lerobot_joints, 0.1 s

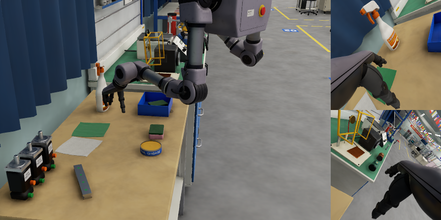R joints 2 20 127 162 110 -130, 419 -331 247, -1 -9 -100, 53 -85 7, 96, tips 15 -12 123, 26 105 124, 5 106 125, -16 106 122, -40 102 103. L joints -11 6 111 8 -63 -3, 420 290 114, 0 0 -100, -100 9 0, 96, tips 15 12 123, 26 -106 124, 5 -106 125, -11 -40 66, -27 -37 60. Torso joints 654. Base. Camera -776 1325 750, 60 -70 -38, -75 -66 1
{"right_j1.pos": 2.4, "right_j2.pos": 19.7, "right_j3.pos": 127.4, "right_j4.pos": 162.0, "right_j5.pos": 109.9, "right_j6.pos": -129.5, "right_grip.pos": 100, "right_thumb_x.pos": 15.0, "right_thumb_y.pos": -12.1, "right_thumb_z.pos": 123.0, "right_index_x.pos": 25.9, "right_index_y.pos": 105.5, "right_index_z.pos": 124.4, "right_middle_x.pos": 5.0, "right_middle_y.pos": 106.4, "right_middle_z.pos": 125.3, "right_ring_x.pos": -16.1, "right_ring_y.pos": 106.2, "right_ring_z.pos": 121.7, "right_little_x.pos": -39.7, "right_little_y.pos": 102.0, "right_little_z.pos": 103.2, "left_j1.pos": -11.0, "left_j2.pos": 6.5, "left_j3.pos": 111.4, "left_j4.pos": 8.3, "left_j5.pos": -63.3, "left_j6.pos": -2.8, "left_grip.pos": 100, "left_thumb_x.pos": 14.8, "left_thumb_y.pos": 12.2, "left_thumb_z.pos": 123.0, "left_index_x.pos": 26.0, "left_index_y.pos": -105.7, "left_index_z.pos": 124.3, "left_middle_x.pos": 5.0, "left_middle_y.pos": -106.3, "left_middle_z.pos": 124.9, "left_ring_x.pos": -11.3, "left_ring_y.pos": -39.8, "left_ring_z.pos": 66.0, "left_little_x.pos": -27.0, "left_little_y.pos": -37.3, "left_little_z.pos": 59.7, "t1.pos": 654.1, "forward.pos": 0.0, "left.pos": 0.0, "turn_left.pos": 0.0}

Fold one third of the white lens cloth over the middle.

{"right_j1.pos": 2.3, "right_j2.pos": 20.0, "right_j3.pos": 127.5, "right_j4.pos": 162.5, "right_j5.pos": 109.9, "right_j6.pos": -129.2, "right_grip.pos": 100, "right_thumb_x.pos": 15.0, "right_thumb_y.pos": -12.0, "right_thumb_z.pos": 123.1, "right_index_x.pos": 25.9, "right_index_y.pos": 105.4, "right_index_z.pos": 124.4, "right_middle_x.pos": 5.0, "right_middle_y.pos": 106.3, "right_middle_z.pos": 125.3, "right_ring_x.pos": -16.1, "right_ring_y.pos": 106.2, "right_ring_z.pos": 121.8, "right_little_x.pos": -39.7, "right_little_y.pos": 102.0, "right_little_z.pos": 103.2, "left_j1.pos": -10.9, "left_j2.pos": 6.3, "left_j3.pos": 111.4, "left_j4.pos": 8.0, "left_j5.pos": -63.4, "left_j6.pos": -2.9, "left_grip.pos": 100, "left_thumb_x.pos": 14.9, "left_thumb_y.pos": 12.2, "left_thumb_z.pos": 123.0, "left_index_x.pos": 25.8, "left_index_y.pos": -105.9, "left_index_z.pos": 124.3, "left_middle_x.pos": 5.0, "left_middle_y.pos": -106.5, "left_middle_z.pos": 124.9, "left_ring_x.pos": -11.0, "left_ring_y.pos": -39.6, "left_ring_z.pos": 66.7, "left_little_x.pos": -26.7, "left_little_y.pos": -37.5, "left_little_z.pos": 60.1, "t1.pos": 654.1, "forward.pos": 9.2, "left.pos": -1.1, "turn_left.pos": 5.6}
